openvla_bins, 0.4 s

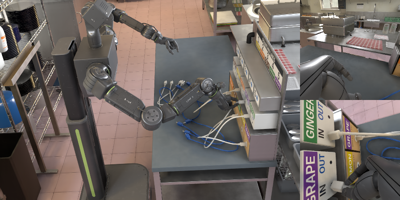R 416 12 1692, 88 -8 46, 7 100 2, 0, tips 11 30 105, 14 46 106, 6 37 54, -8 36 48, -18 35 44. L 152 -293 2134, 48 88 -2, -77 41 -48, 17, tips 13 -19 104, 13 -60 105, 5 -37 62, -8 -34 56, -18 -33 50. Base. Camera 1178, -9 -83 -55

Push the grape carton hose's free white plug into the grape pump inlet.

129 129 128 128 128 128 0 129 132 126 129 124 125 128 129 127 128 129 127 128 128 127 129 128 128 128 128 128 54 128 128 128 128 128 128 128 128 128 128 128 128 128 128 128 128 128 128
